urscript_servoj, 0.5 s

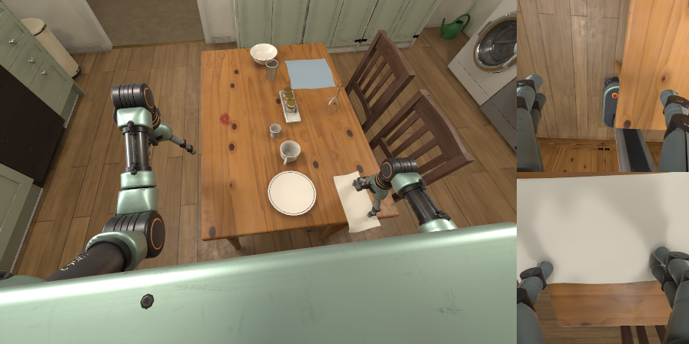R joints -7 34 84 34 -77 -5, 370 -453 767, 0 0 -100, 100 3 0, 114, tips 0 -66 146, 12 65 147, -12 65 147. L joints 27 0 86 0 -113 90, 545 238 950, 0 0 -100, 0 -100 0, 126, tips 0 75 145, 12 -74 147, -12 -74 147. Torso joints 813. Camera 117 -8 1555, 47 -6 -88, -12 -99 0
servoj([-0.1268, 0.5913, 1.4614, 0.5994, -1.3470, -0.0915]) # right
rq_move(25) # right
set_thumb([0.000, -0.066, 0.146]) # right
set_index([0.012, 0.065, 0.147]) # right
set_middle([-0.012, 0.065, 0.147]) # right
servoj([0.4659, -0.0002, 1.5074, -0.0013, -1.9735, 1.5701]) # left
rq_move(0) # left
set_thumb([0.000, 0.075, 0.145]) # left
set_index([0.012, -0.074, 0.147]) # left
set_middle([-0.012, -0.074, 0.147]) # left
set_torso([0.813])

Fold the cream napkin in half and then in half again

servoj([-0.3317, 0.7037, 1.7075, 0.6123, -1.2508, -0.0229]) # right
rq_move(55) # right
set_thumb([0.000, -0.058, 0.146]) # right
set_index([0.012, 0.059, 0.148]) # right
set_middle([-0.012, 0.058, 0.148]) # right
servoj([0.4637, 0.0000, 1.5124, -0.0010, -1.9755, 1.5702]) # left
